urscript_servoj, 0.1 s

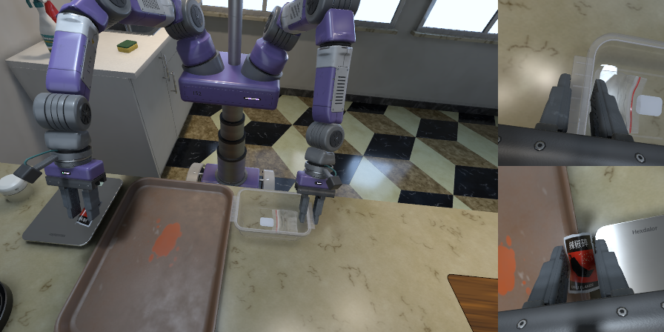R joints 13 60 9 61 141 -37 13, 684 -256 120, 41 -1 -91, -1 -100 0, 33. L joints 2 54 -21 95 108 7 58, 595 280 52, 52 -2 -85, -1 -100 1, 25. Torso joints 314. Camera 954 107 603, -69 0 -72, -7 99 7
servoj([0.2227, 1.0447, 0.1614, 1.0697, 2.4639, -0.6445, 0.2354]) # right
rq_move(167) # right
servoj([0.0417, 0.9400, -0.3653, 1.6535, 1.8887, 0.1160, 1.0065]) # left
rq_move(187) # left
set_torso([0.314])

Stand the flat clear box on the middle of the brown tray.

servoj([0.2218, 1.0440, 0.1612, 1.0697, 2.4639, -0.6455, 0.2359]) # right
servoj([0.0754, 0.9273, -0.3149, 1.6531, 1.8743, 0.0841, 0.9963]) # left
rq_move(255) # left
